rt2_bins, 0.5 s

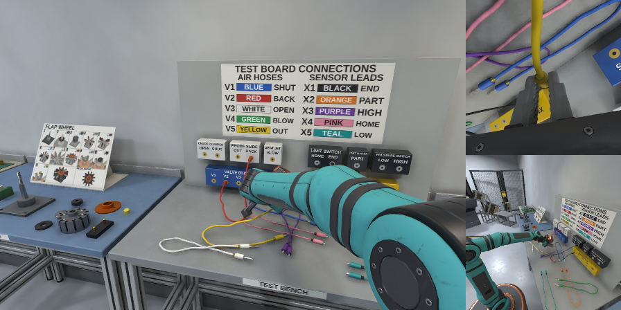R 705 139 82, 72 -28 -64, 55 79 28, 13. Base. Camera -167 163 563, 93 14 -33, 14 -99 -1

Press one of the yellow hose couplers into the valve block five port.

0 167 161 121 151 111 185 254 128 128 128
